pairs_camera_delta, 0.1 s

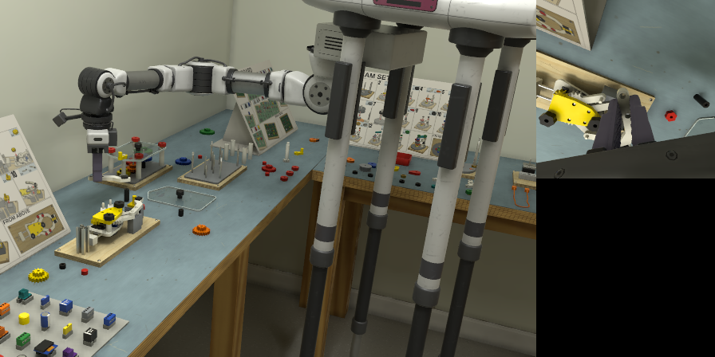R -409 -8 1503, -9 94 34, -28 -35 89, 12. Base. Camera 661, 9 -94 -34

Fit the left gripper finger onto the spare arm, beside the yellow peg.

position x=+14 y=+12 z=-10 rotation rx=+2.0 ry=-21.6 rz=-7.7 grip=-12 | base forward=+0 left=+0 turn_left=+0.0
